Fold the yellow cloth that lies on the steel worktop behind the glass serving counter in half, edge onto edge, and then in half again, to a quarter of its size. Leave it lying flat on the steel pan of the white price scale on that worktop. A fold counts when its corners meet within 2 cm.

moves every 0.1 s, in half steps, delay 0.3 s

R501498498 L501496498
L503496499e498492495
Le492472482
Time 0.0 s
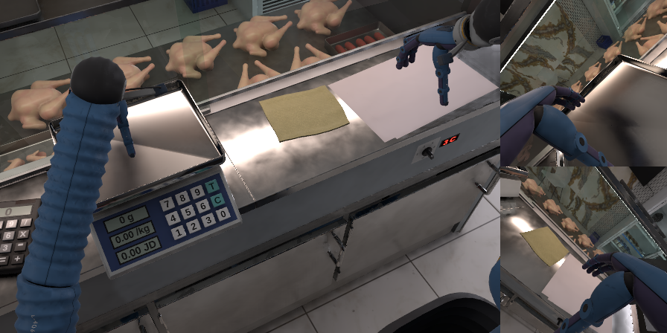C551 R592669444500600500458500591116t515473639i523611642m506611642r489611637e716662434 L430678421500600500542500409116t515527639i523389642m506389642r490388637e415694301

Le489456474
R503496497 Le490452472
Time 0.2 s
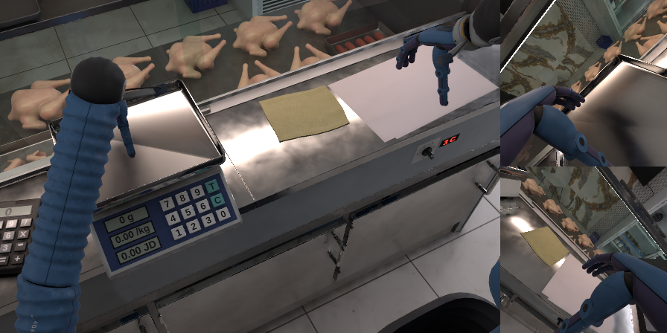C551 R591670444500600500458500591116t515473639i523611642m506611642r489611637e716662434 L430678421500600500542500409116t515527639i523389642m506389642r490388637e415693300

Le492454473
Le494454478
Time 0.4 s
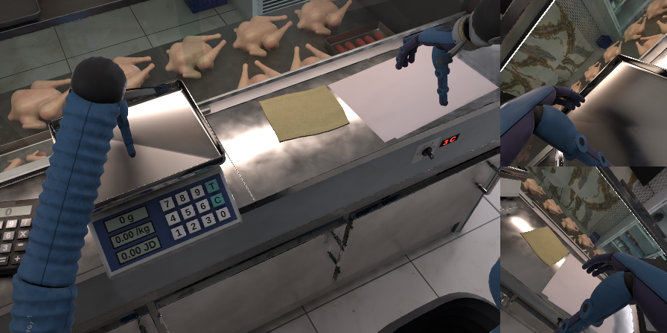C551 R591670444500600500458500591116t515473639i523611642m506611642r489611637e716662434 L430678421500600500542500409116t515527639i523389642m506389642r490388637e414691299

Le496458479
Le497458481
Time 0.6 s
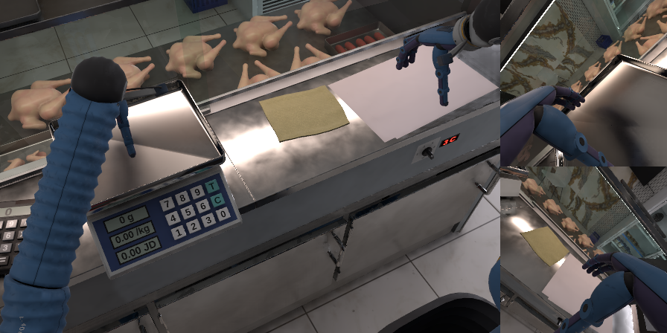C551 R592669444500600500458500591116t515473639i523611642m506611642r489611637e716662434 L430678421500600500542500409116t515527639i523389642m506389642r490388637e413686296

Le498456484
Le499458482
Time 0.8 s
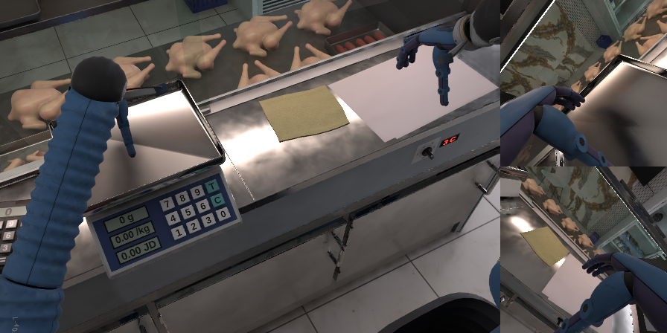C551 R592670444500600500458500591116t515473639i523611642m506611642r489611637e716662434 L430678421500600499543500409116t515527639i523389642m506389642r490388637e412678292

Le500458485
Le500456483
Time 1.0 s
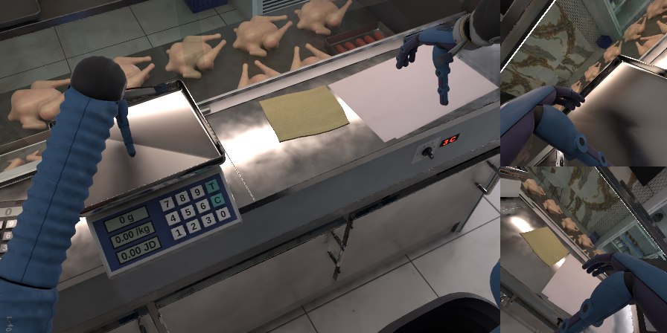C551 R592669444500600500458500591116t515473639i523611642m506611642r489611637e716662434 L430678421500600500542500409116t515527639i523389642m506389642r490388637e412675291

Le501464487
Re497504503 Le503458488
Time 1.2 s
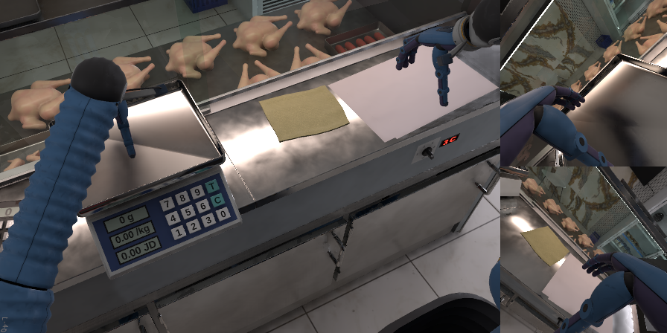C551 R592669444500600500458500591116t515473639i523611642m506611642r489612637e716662434 L430677421500600500542500409116t515527639i523389642m506389642r490388637e411668287

Le504458489
Le506456491
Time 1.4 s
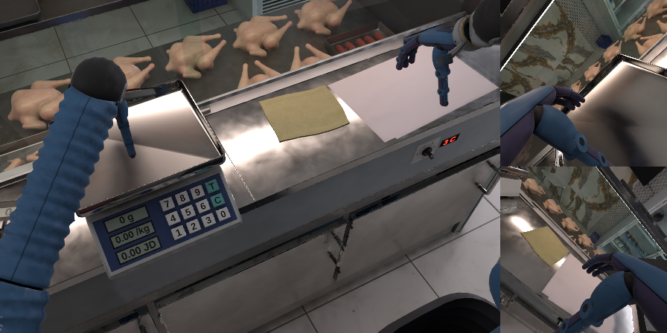C551 R592670444500600500458500591116t515473639i523611642m506611642r489612637e716663434 L430678421500600500542500409116t515527639i523389642m506389642r490388637e411666286

Le506458491
Le506462491
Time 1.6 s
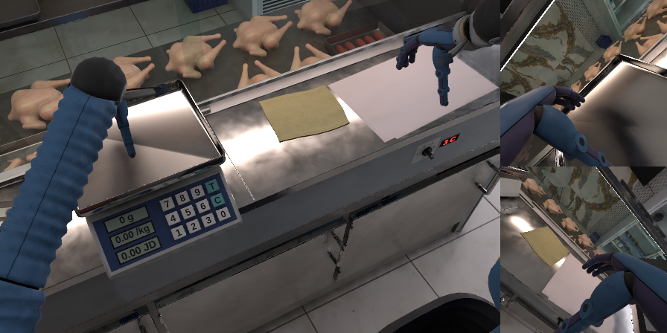C551 R592669444500600500458500591116t515473639i523611642m506611642r489612637e716663434 L430678421500600500542500409116t515527639i523389642m506389642r490388637e412659284

Le507462494
Le509460495
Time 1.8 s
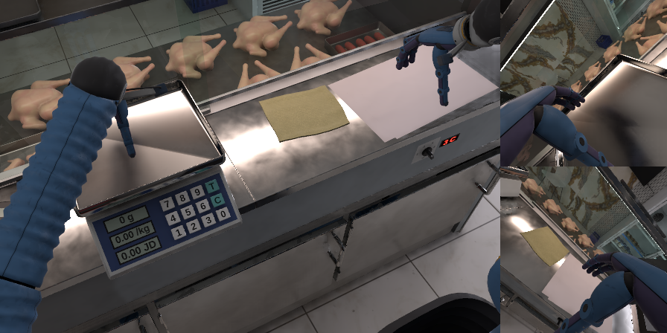C551 R592669444500600500458500591116t515473639i523611642m506611642r489612637e716663434 L430678421500600500542500409116t515527639i523389642m506389642r490388637e412655282

Le510454496
Le510460497
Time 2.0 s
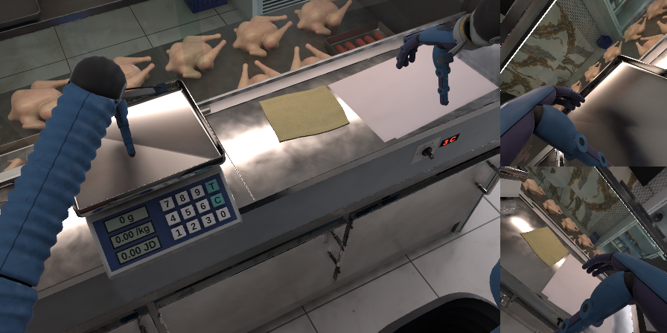C551 R592670444500600500458500591116t515473639i523611642m506611642r489612637e716662434 L430678421500600500542500409116t515527639i523389642m506389642r490388637e413651281

hold
hold
